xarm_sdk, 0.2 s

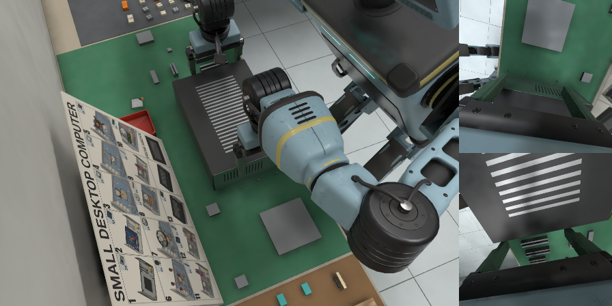R 353 -252 881, -2 -13 -99, 99 -14 0, 110. L 396 59 882, 2 14 -99, 99 -14 0, 110. Base. Camera 668 400 1641, -24 -45 -86, -87 50 -2
right.set_servo_cartesian([353.4, -251.9, 880.5, -179.8, 7.7, 81.9])
right.set_gripper_position(850)
left.set_servo_cartesian([395.6, 58.5, 882.1, -179.9, -7.8, 81.8])
left.set_gripper_position(850)
base.move(0.0, 0.0, 0.0)

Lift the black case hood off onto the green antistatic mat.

right.set_servo_cartesian([353.0, -247.7, 882.0, -179.8, 7.7, 81.9])
left.set_servo_cartesian([395.5, 54.4, 882.1, -179.9, -7.8, 81.8])
